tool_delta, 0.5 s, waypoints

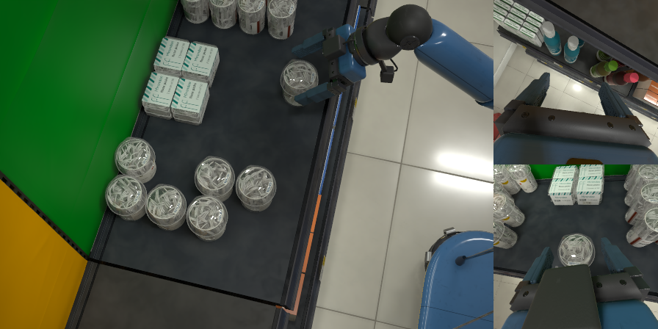R 80 1028 614, -77 64 -2, -2 0 100, 94. L 79 1048 -228, -49 87 -1, -6 -3 100, 94. Camera 1101, -2 92 39, 100 2 0

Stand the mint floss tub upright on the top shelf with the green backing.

R498500466500498500500 L500499500
